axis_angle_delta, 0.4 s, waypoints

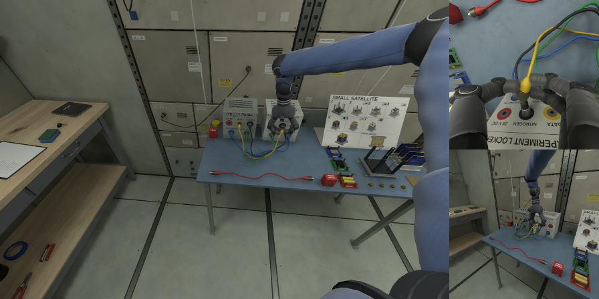R 842 -450 139, -8 -15 -99, 50 85 -17, 13, tips 0 -18 157, 15 16 158, -15 19 160. Base. Camera 136 -24 759, 71 -11 -70, -16 -99 -1

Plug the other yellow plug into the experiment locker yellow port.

position: 3.5 2.7 -1.6; rotation: -0.13 0.06 0.99 17.0; gripper: 0.0; thumb: 0.0 0.8 -0.4; index: 0.0 -0.6 -0.3; middle: 0.0 -0.9 -0.4
base: 0.0 0.0 0.0
